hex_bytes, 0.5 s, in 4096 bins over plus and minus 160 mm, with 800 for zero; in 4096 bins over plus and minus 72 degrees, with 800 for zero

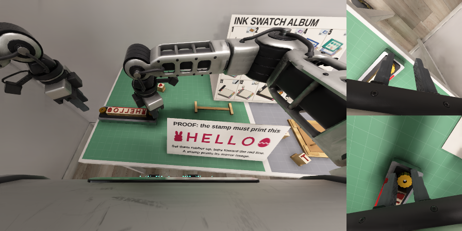R -78 373 241, 0 100 0, 55 0 -84, 25. L -327 339 256, 0 100 0, -44 0 90, 36. Base. Head 0 59. Camera 419, 0 86 52, 100 0 0

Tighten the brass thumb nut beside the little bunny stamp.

80381A8007FD807A4ACEF800800800800800800ABD800800800800800
